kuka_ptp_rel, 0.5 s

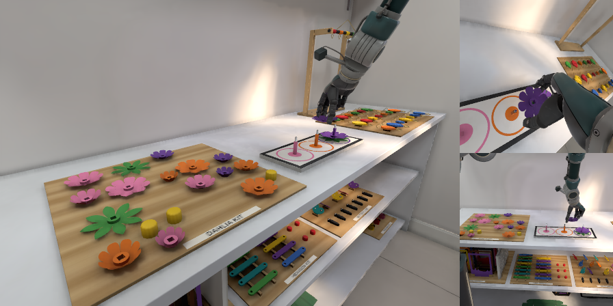R joints 10 106 -74 97 5 -17 146, 282 -628 102, 12 12 -99, 50 -86 -4, 72, tips 15 2 125, 24 90 125, 6 87 126, -10 41 60, -21 40 55. Torso joints 785. Base. Camera 100 158 261, 54 -77 -35, -82 -57 -2

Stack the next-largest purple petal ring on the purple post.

PTP_REL {A1 10.63, A2 -3.14, A3 -11.03, A4 -11.44, A5 -8.50, A6 9.01, A7 5.76}
GRIP(57.5)
